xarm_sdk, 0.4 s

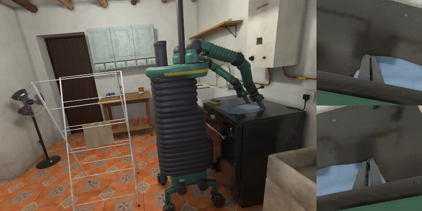R 691 -104 868, 56 1 -83, 1 -100 0, 7. L 689 75 868, 56 0 -83, 0 -100 0, 2. Base. Camera -341 -1262 1340, 10 96 -27, 99 -14 -10
right.set_servo_cartesian([690.7, -104.4, 868.1, -179.9, -33.8, 0.5])
right.set_gripper_position(52)
left.set_servo_cartesian([689.1, 74.9, 868.3, -179.9, -33.9, 0.0])
left.set_gripper_position(18)
base.move(0.0, 0.0, 0.0)

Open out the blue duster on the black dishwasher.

right.set_servo_cartesian([683.2, -104.4, 876.8, -180.3, -32.8, 0.7])
right.set_gripper_position(43)
left.set_servo_cartesian([681.3, 74.6, 876.0, -179.9, -32.7, 0.0])
left.set_gripper_position(0)
